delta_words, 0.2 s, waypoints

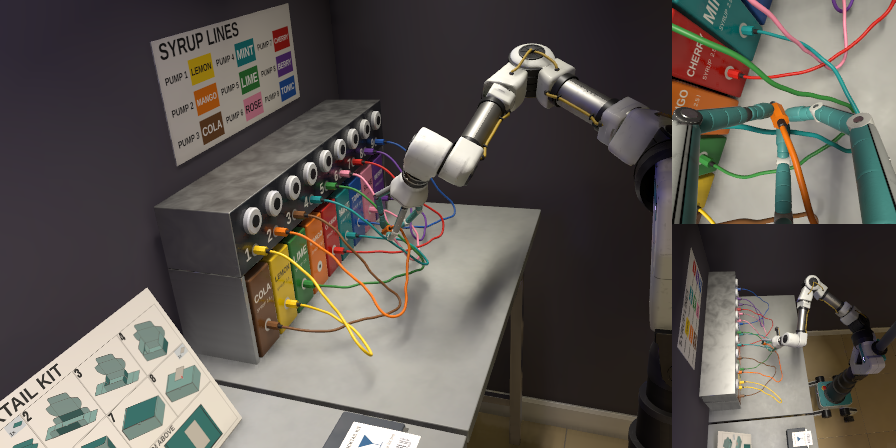R 64 646 1389, -27 81 51, 69 53 -48, 10, tips 0 -19 198, 6 3 198, -8 4 198. Base. Camera 1681, -4 41 91, 99 10 0

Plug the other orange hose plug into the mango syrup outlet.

R left 63 down 47 away 16 tipaway 4 ccw 17 tipleft 11 open 17t500525491i471482484m531483484 B500500500
